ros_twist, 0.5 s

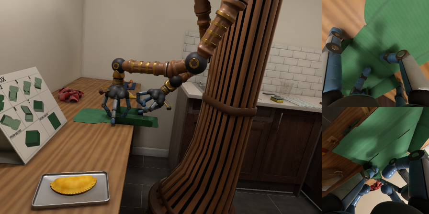R 395 -122 874, 69 -6 -72, 71 -6 70, 15, tips 0 0 179, 34 0 132, 0 34 132, -34 0 132. L 544 -89 859, -1 0 -100, 97 -25 -1, 47, tips 0 32 178, 126 0 173, -1 -35 178, -127 0 172. Camera 733 1163 1297, -33 -90 -28, -94 30 13

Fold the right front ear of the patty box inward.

right_twist: {linear: {x: -0.039, y: 0.026, z: 0.002}, angular: {x: 0.00, y: 0.00, z: -0.02}}
right_gripper: {position: 0.015}
right_thumb: {thumb_x: 0.000, thumb_y: 0.000, thumb_z: 0.000}
right_index: {index_x: 0.000, index_y: 0.000, index_z: 0.000}
right_middle: {middle_x: 0.000, middle_y: 0.000, middle_z: 0.000}
right_ring: {ring_x: 0.000, ring_y: 0.000, ring_z: 0.000}
left_twist: {linear: {x: -0.001, y: -0.001, z: 0.002}, angular: {x: 0.00, y: 0.00, z: 0.00}}
left_gripper: {position: 0.052}
left_thumb: {thumb_x: 0.000, thumb_y: 0.000, thumb_z: 0.000}
left_index: {index_x: 0.000, index_y: 0.000, index_z: 0.000}
left_middle: {middle_x: 0.000, middle_y: 0.000, middle_z: 0.000}
left_ring: {ring_x: 0.000, ring_y: 0.000, ring_z: 0.000}
